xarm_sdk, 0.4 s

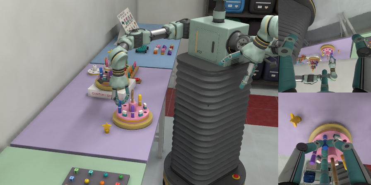R 625 -73 114, 0 0 -100, -92 -38 0, 11, tips 0 -11 146, 12 7 146, -13 8 145. L 323 380 341, 17 -39 -91, 61 76 -22, 142, tips 0 82 147, 71 -41 147, -71 -41 147. Base. Camera 1384 1116 831, -54 -73 -43, -80 59 1
right.set_servo_cartesian([624.6, -72.9, 114.3, 179.7, -0.1, -67.5])
right.set_gripper_position(66)
right.move_thumb(0.0, -11.5, 145.8)
right.move_index(12.2, 7.0, 145.7)
right.move_middle(-13.0, 7.6, 145.3)
left.set_servo_cartesian([323.4, 380.1, 341.4, -166.6, 21.5, 146.0])
left.set_gripper_position(850)
left.move_thumb(0.0, 82.0, 146.6)
left.move_index(71.1, -41.0, 146.5)
left.move_middle(-71.1, -41.1, 146.5)
base.move(0.0, 0.0, 0.0)

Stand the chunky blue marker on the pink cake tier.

right.set_servo_cartesian([624.6, -72.4, 108.2, 179.8, 0.0, -67.5])
right.set_gripper_position(56)
right.move_thumb(0.0, -12.0, 145.9)
right.move_index(12.3, 7.5, 145.8)
right.move_middle(-13.0, 8.1, 145.2)
left.set_servo_cartesian([323.5, 380.3, 341.3, -166.6, 21.5, 146.0])
